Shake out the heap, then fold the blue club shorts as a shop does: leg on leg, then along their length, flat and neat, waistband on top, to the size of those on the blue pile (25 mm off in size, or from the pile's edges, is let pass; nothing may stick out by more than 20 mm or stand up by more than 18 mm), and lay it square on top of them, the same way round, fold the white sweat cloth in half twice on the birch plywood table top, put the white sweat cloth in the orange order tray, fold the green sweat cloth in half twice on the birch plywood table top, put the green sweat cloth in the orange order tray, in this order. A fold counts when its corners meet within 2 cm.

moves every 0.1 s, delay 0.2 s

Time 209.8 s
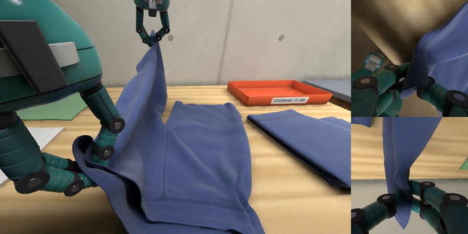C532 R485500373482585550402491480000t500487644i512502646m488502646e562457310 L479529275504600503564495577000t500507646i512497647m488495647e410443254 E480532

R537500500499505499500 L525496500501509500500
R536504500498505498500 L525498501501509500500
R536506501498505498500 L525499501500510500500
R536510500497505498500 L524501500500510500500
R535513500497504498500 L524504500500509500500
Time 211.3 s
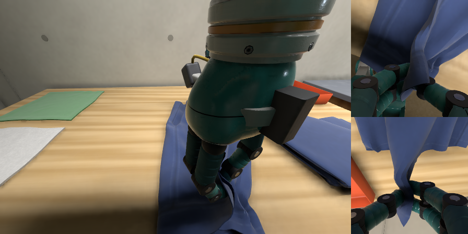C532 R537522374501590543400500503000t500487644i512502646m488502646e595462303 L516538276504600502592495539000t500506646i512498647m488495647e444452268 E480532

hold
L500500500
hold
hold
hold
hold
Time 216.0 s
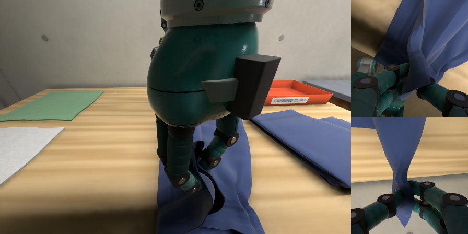C532 R501498374487585551401492489000t500487644i512502646m488502646e574455309 L509532277505600503587494549000t500507646i512498647m488495647e437448267 E480532

R500505500500500501500 L501501500
R499512501 L502503499
R500519501498500500500 L504505499
R501522501 L505505499
R507523501 L505506499
R513523500 L505506499500501500500
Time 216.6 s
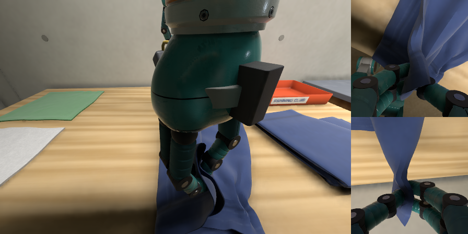C532 R501505374487586549401491489000t500487644i512502646m488502646e574458310 L510534277504600503587495549000t500507646i512498647m488495647e438449267 E480532

R520523499 L506506499500502500500
R523521500499500500500 L507507499500503500500
R524520500498500499500 L507507500500503500500
R522519500496501497500 L506506500500503500500e507502502
R522519500495502496500 L506506500500503500500e507502502
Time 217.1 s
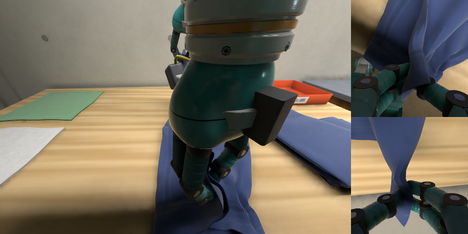C532 R511517374487587548401491490000t500487644i512502646m488501646e583464308 L513538276504600503589495546000t500507646i512498647m488495647e442452268 E480532

R523518501496502497500 L506506500500503500500e506504501
R524517501496502497500 L506507500500504500500e506505501
R523518500495502497500 L506507499500504500500e506504501
R523520500495502496500 L506507499499503500500
R523518501496502497500 L506506500500503500500
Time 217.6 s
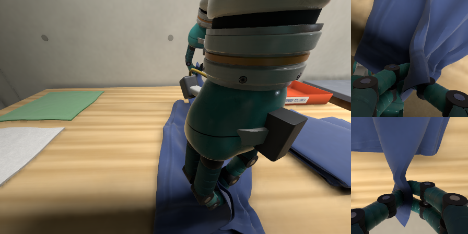C531 R521529374494591542400496494000t500487644i512502646m488501646e586469306 L515544276505600503591495540000t500507646i512498647m488495647e444457269 E480532

R523517501496504498500 L506506500500503500500
R523518501495505499500 L506506500500503500500
R522518501495506500500 L506506500500503500500
R522518501495506501500 L506506499500504500500
R520517500496505500500 L505505499500503500500
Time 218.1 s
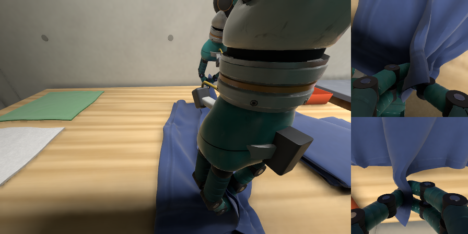C532 R535537374500595533400500501000t500487644i512502646m488501646e590470305 L519545276504600502593495536000t500506646i512498647m488495647e448457269 E480532

R518514500496504500500 L505505500500502500500
R514511501497503500500 L504504500500502500500
R510507501498503500500 L503502500
R504504500
hold
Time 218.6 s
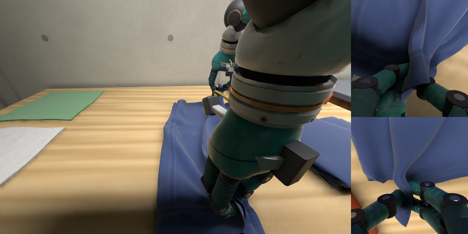C532 R543545374502596526400499508000t500487644i512502646m488501646e592473304 L521547276504600502595495532000t500506646i512498647m488495647e450459269 E480532

R500500500
hold
R501500500
R503501500500500502500 L501502500
R505503500499500504500 L502503499
R508506501498500507500 L503505499500501500500
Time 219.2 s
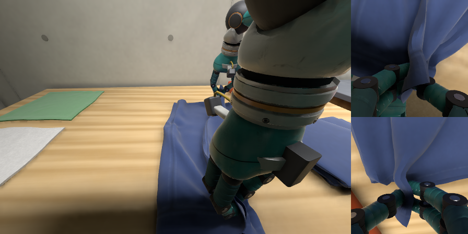C532 R544545374501597526400498509000t500487644i512502646m488501646e593473304 L521548276505600502595495532000t500506646i512498647m488495647e451459269 E480532

R509507501498501509500 L503506500
R511508501498501509500 L503506500
R511508501498500509500 L503506500
R511509501498500509500 L504507500
R511508501498501509500 L504507499
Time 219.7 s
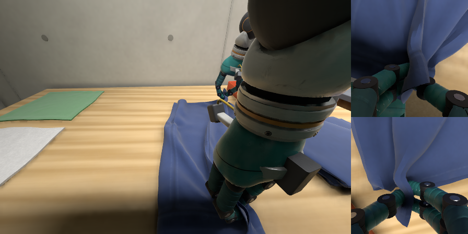C532 R549549374487597522402484510000t500488644i512502646m488502646e598476301 L523551275504600502595495531000t500506646i512498647m488495647e452461269 E480532

R511508501498501510500 L504506499
R511508500498501509500 L503505500
R509507500499500507500 L502505500
R506504500499500505500 L502504500501501499500
R503502501
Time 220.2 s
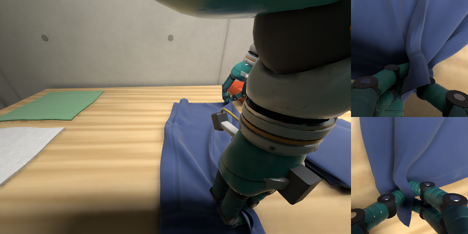C532 R554553374471594519406469512000t500488644i512502646m488502646e603480298 L525554275505600502595495531000t500506646i512498647m488495647e454464269 E480532

R501501500500500501500 L500500500500500500500
hold
hold
hold
R500500500500500498500t500527484 L500501499t500469479i500525485m500524486
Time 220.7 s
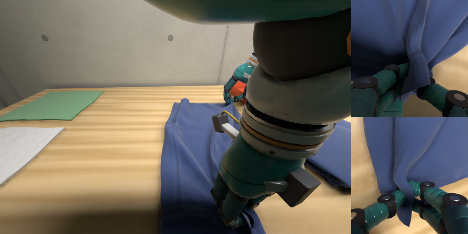C532 R555554374469593519407466512000t500488644i512502646m488502646e604481298 L525554275505600502595494531000t500506646i512498647m488495647e455464269 E480532

R499500500500500495500t500518490i500488492m500488492 Lt500480487i500514491m500513492
R498499500500500492500t500501498i500508499m500508498 L499501500t500504497i500492498m500493498
R498499500501501489500t500487501i500521501m500522500e491490507 Lt500521500i500477500m500479500
R498500500501501488500t500484502i500523501m500523501 Lt500524501i500475500m500477501
R499499500500500489500t500485502m500519501 L499500500t500520501i500479500m500481501
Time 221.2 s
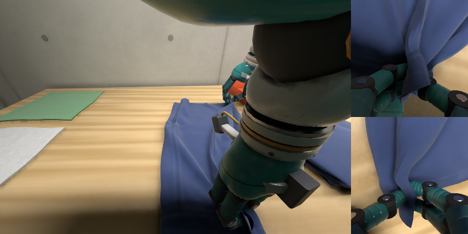C532 R555554375480596520403477512006t500486643i512510645m488509645e601479299 L525555275505600502595494531006t500512644i512490646m488489645e454464269 E480532

R499500500500500491500t500494501i500508500m500508500 Lt500508500i500491500m500492500
R499499500500500493500i500502500m500502500 L499500500t500501500m500498500
Rt500501500
R500500500500500499500t500501500i500499500 Li500501500
hold
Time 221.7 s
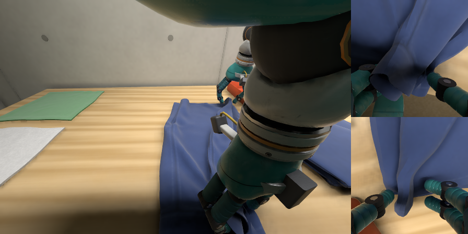C532 R554553374494598520401491512036t500473645i512526646m488526646e597477302 L524555275505600502595494530041t500530645i512471647m488472646e454464269 E480532

hold
R500496500 L501496500
R501491499 L503492500
R503484499 L505486500
R504481499 L506482500
R505479498 L507480500e504486500
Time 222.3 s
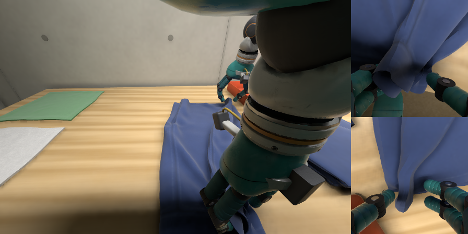C531 R556551374494598520401491514035t500473645i512525646m488526646e598477301 L525553275505600502595494529041t500529645i512472646m488472646e454465270 E480532

R505480497 L507481501e505487499
R506480496 L507481502e504489499
R505479496 L506482502e503490499
R504485495 L505485502
R503489497 L503489502
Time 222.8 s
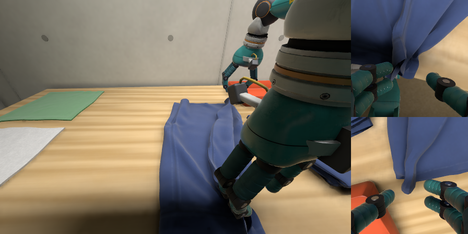C532 R559539373494598520401491513035t500473645i512525646m488526646e604469300 L530541276505600502595494530041t500529645i512472646m488472646e458456270 E480532

R502494498 L502494501
hold
hold
hold
hold
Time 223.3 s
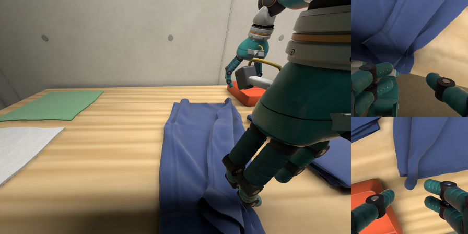C532 R559536372494598520401491512035t500473645i512525646m488526646e604467299 L530538276505600502595494531041t500529645i512472646m488472646e457455269 E480532

hold
R498493495499498499500t500497500i500503500m500503500 L492494501500496500500t500503500i500497500m500497500
R496484489499495499500t500489500i500512500m500511500 L484488502500492500500t500511500i500489500m500489500
R494475483498492498500t500481500i500520500m500519500 L476481503500488500500t500514500i500486500m500486500
R493470478497490497500t500475500i500525500m500525500 L471477503499485500500
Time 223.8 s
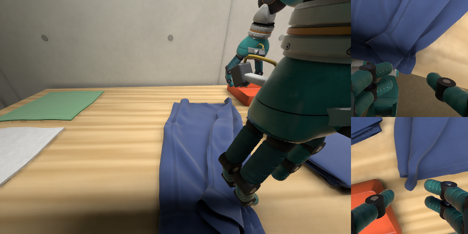C531 R558535369494598519401492510042t500470645i512529646m488529646e605468298 L526538277505600503594494535047t500533646i512469647m488468646e453455270 E480532

R492466475496489497500t500477500i500523500m500523500 L467474503499483500500t500506500
R492466474496488497500 L466475503499482500500i500497500e467478492
R494468474496488497500 L466476503499481500500e469479490
R496471475496488497500 L467479503499480500500e470483489
R498474477496487497500 L469482504499481500500e472486488
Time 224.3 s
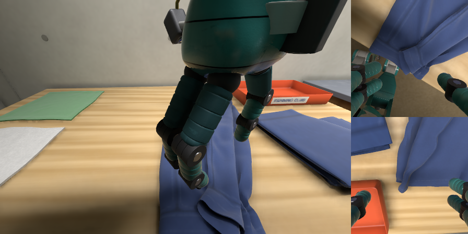C532 R554513354497599512401498486099t500441646i512558647m488558647e609457296 L508521278505600503574494567069t500544646i512457647m488458646e436442265 E480532

R500479478497487498500 L470484504499481500500
R500481479498486499500 L470486503498481501500
R501482479498485499500 L471487503498481501500
R501482479498485499500 L472488503499481501500
R501482480498485499500 L473488504499481501500
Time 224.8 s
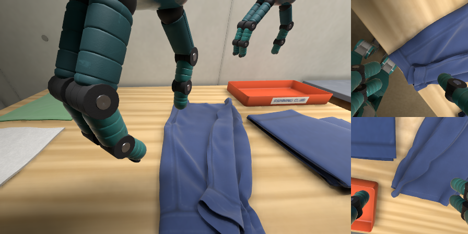C532 R554502342497600507408500461100t500441646i512558647m488558647e613451292 L491513280503600503546496589069t500544646i512457647m488458646e421436258 E480532

R501484480498485498500 L473488503499481501500e482489486
R501485481498485499500 L473489503499481501500e482489485
R501486481499485499500 L474490503499481500500e483491485
R501487482499485499500 L475490504499481501500
R500488482498485499500 L476491503499481501500
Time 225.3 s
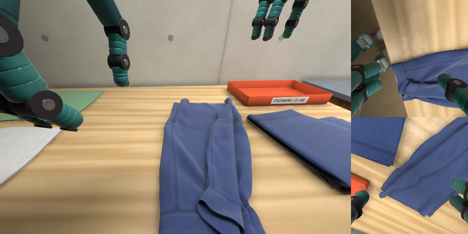C532 R555494333498600505421501438100t500441646i512558647m488558647e616447288 L478507282502600502515498599069t500544646i512457647m488458646e411431250 E480532

R501489483498485499500 L476493503499481501500
R501491484498485499500 L477495503499481500500
R500493485498485499500 L479495503499481500500
R500495487499486499500 L481497503499483501500
R501497490499488499500 L484498503499485501500e495495492
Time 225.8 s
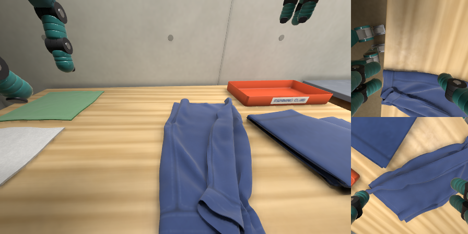C532 R555489323499600501442500419100t500441646i512558647m488558647e618445285 L465503283501600501479500598069t500544646i512457647m488458646e403429243 E480532

R501499492499491499500 L489499502500489501500
R500500495499494500500 L493499502500492500500
R500500497 L496501501
hold
hold
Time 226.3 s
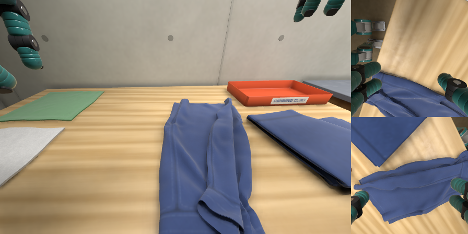C532 R556488320500600500454500411100t500441646i512558647m488558647e620444284 L461503285500600500461500592069t500544646i512457647m488458646e402428242 E480532

hold
R497503499500497500500t500510500i500492500m500492500
R494507497500493500500t500514500i500488500m500488500
R491511494500489500500i500488500m500488500
R489513493500486500500i500488500m500488500
R487515492500483500500i500488500m500488500e496502505
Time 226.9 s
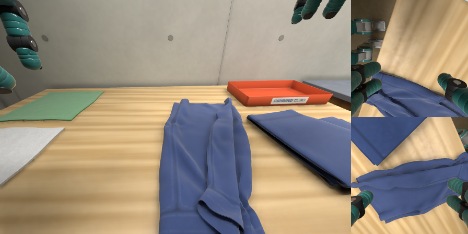C532 R555490319500600500461500408081t500451646i512550647m488549647e620445285 L461503285500600500461500592069t500544646i512457647m488458646e402428242 E480532

R486516491500482500500t500503500i500488500m500488500
R486517491500482500500t500506500i500489500m500489500
R487518491500482500500t500508500i500495500m500495500 L500499500
R487518491500482500500t500511500i500496500m500496500
R486518491500482500500t500504499i500496499m500496499
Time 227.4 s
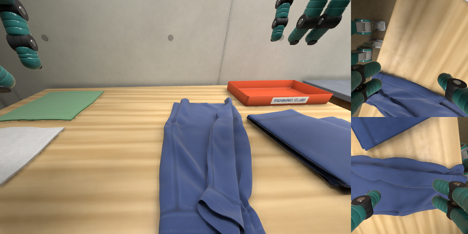C532 R546498314500600500492500400058t500458646i512533647m488533647e616448289 L460503284500600500461500592069t500544646i512457647m488458646e401428241 E480532

R487518490500482500500t500513498i500488498m500488498
R487519491500482500500t500502500i500499500m500499500
R487519491500482500500t500512498i500494499m500494499
R487519491500482500500t500498501i500505501m500505501
R487519491500482500500
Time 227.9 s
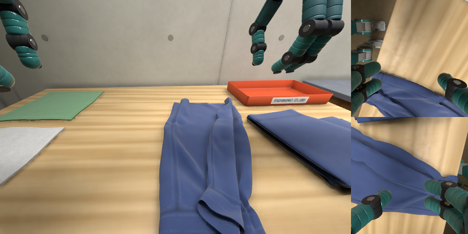C532 R538510308501600500530500404038t500471645i512526646m488526646e611453293 L460503284500600500461500592069t500544646i512457647m488458646e401428241 E480532

R488519491500482500500m500505501
R489519491500482500500
R488519491499482500500
R488519491498483498500
R488520491497484495500
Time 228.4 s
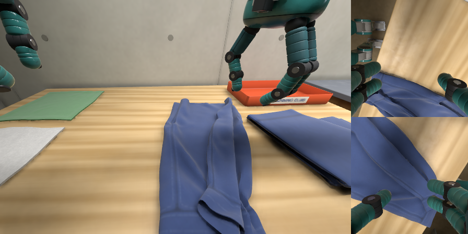C532 R532520303501600500560499420044t500468646i512530647m488530647e606460298 L460503284500600500461500592069t500544646i512457647m488458646e401428241 E480532

R488520492496484494500
R488520492496484494500e474511512
R489521491496484493500
R489521491496483493500
R489522491495483494500
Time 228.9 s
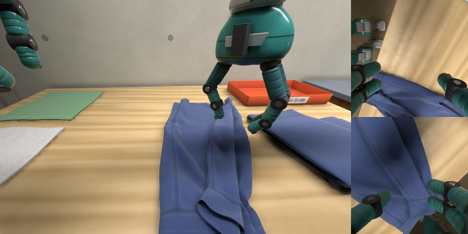C532 R526530299511599495579488440044t500468646i512530647m488530647e593467305 L460503284500600500461500592069t500544646i512457647m488458646e401428241 E480532

R490522492496484494500
R492520492497486494500
R492517493497488495500
R494513495497490497500
R496509496498493498500
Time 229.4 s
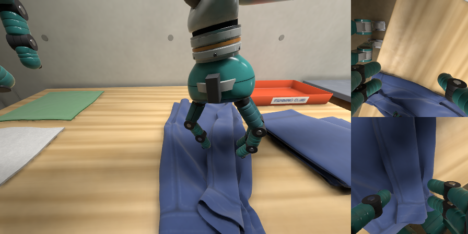C532 R521541294525597493591474467044t500468646i512530647m488530647e579475308 L460503284500600500461500592069t500544646i512457647m488458646e401428241 E480532

R498505497
hold
R500500500500500500500
hold
hold
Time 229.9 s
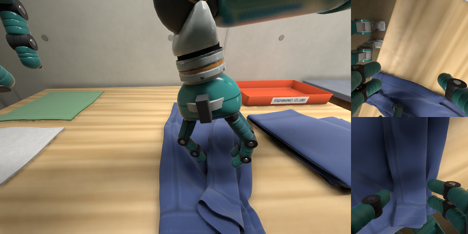C532 R520545293528596493592471475044t500468646i512530647m488530647e576477308 L460503284500600500461500592069t500544646i512457647m488458646e401428241 E480532

R500503500
R500507500
R500511500
R499513500
R499514500
R500513500
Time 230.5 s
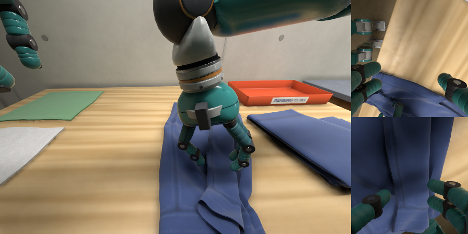C532 R520549293528596493592471475044t500468646i512530647m488530647e576479308 L460503284500600500461500592069t500544646i512457647m488458646e401428241 E480532

R501512500
R502511499
R505508498
R509504497
R510501498
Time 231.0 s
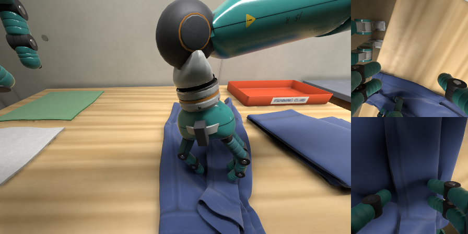C532 R521555293528596493592471475044t500468646i512530647m488530647e576483307 L460503284500600500461500592069t500544646i512457647m488458646e401428241 E480532

R508500499
R504500499
hold
hold
hold
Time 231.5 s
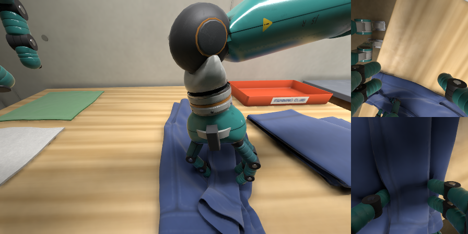C532 R524555292528596493592471475044t500468646i512530647m488530647e580482306 L460503284500600500461500592069t500544646i512457647m488458646e401428241 E480532

R500499500499500498500t500505500i500495500m500495500
R500499500499500497500
R499500501499500497500t500505500i500495500m500495500
R499500500499500496500t500505500i500495500m500495500
R499499500499500495500t500505500i500495500m500495500
R499499501499500495500t500505500i500495500m500495500
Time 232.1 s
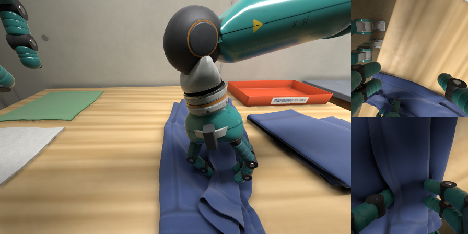C532 R524555292533594491591466476033t500474646i512524647m488524647e577483307 L460503284500600500461500592069t500544646i512457647m488458646e401428241 E480532

R499499500498500495500t500505500i500495500m500495500
R499499500498500495500t500505500i500495500m500495500
R499499500499500495500t500505500i500495500m500495500
R499499500499500495500t500505500i500495500m500495500
R499500500499500496500t500505500i500495500m500495500e490496501
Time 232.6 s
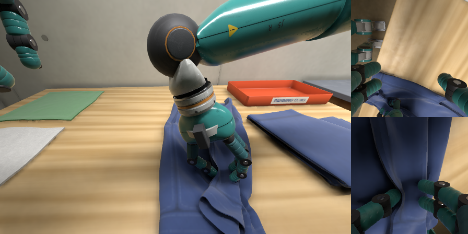C532 R524554292542590489587457477018t500482646i512517647m488517647e571483308 L460503284500600500461500592069t500544646i512457647m488458646e401428241 E480532

R500500500499500497500t500505500i500495500m500495500e492493502
R500500500t500505500i500495500m500495500
Rt500505500i500495500m500495500
Rt500505500i500495500m500495500
Rt500505500i500495500m500494500
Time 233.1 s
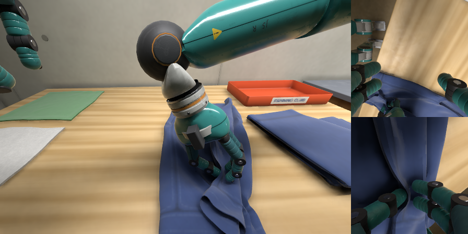C532 R523554292546588487585453477004t500489646i512510647m488510647e568482308 L460503284500600500461500592069t500544646i512457647m488458646e401428241 E480532

Rt500505500i500495500m500494500
Rt500506499i500494499m500493499
Rt500502499i500493499m500492499
Rt500513494i500491496m500489495
Rt500524487i500482491m500481490
Rt500534478i500475485m500474484
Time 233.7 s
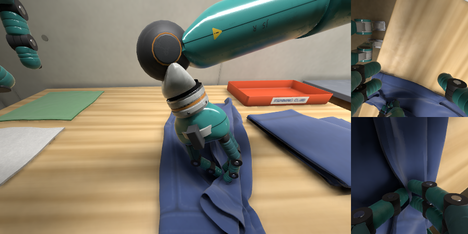C532 R523554292546588487585453477000t500491647i512504647m488505648e568481308 L460503284500600500461500592069t500544646i512457647m488458646e401428241 E480532

Rt500533478
Rm500475485
Rt500531479
R500498500
R501493500501500503500
R501487500502500506500
R502482500503500510500
R503480499503500512500
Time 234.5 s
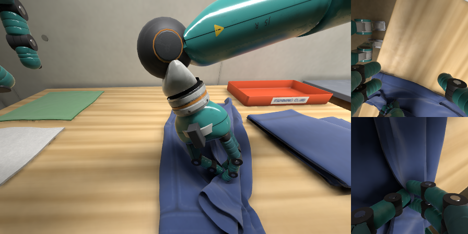C532 R524552292542590489587457477000t500494646i512504647m488504647e571479308 L460503284500600500461500592069t500544646i512457647m488458646e401428241 E480532

R504482498504500514500
R505486497504500515500
R508490498504500515500
R512493497504500515500
R513495497504500516500
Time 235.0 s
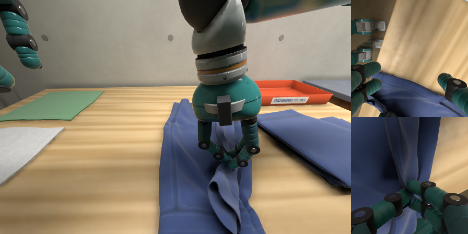C532 R525544291519598495595480475000t500494645i512504647m488504647e589473306 L460503284500600500461500592069t500544646i512457647m488458646e401428241 E480532

R513497497504500516500
R513500497504500515500
R512503497503500515500
R511504497503500515500
R509505497504500514500e537505469
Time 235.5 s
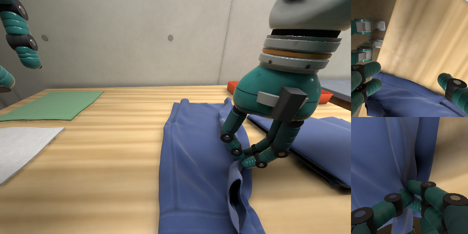C532 R531542290491600503596510474000t500494645i512504647m488504647e612469294 L460503284500600500461500592069t500544646i512457647m488458646e401428241 E480532

R504505497503498511500e529528470
R501505497501498508500e521544472
R505504500501501505500e518547469
R507504501502502504500e516540469
R505502500502501505500e512531472
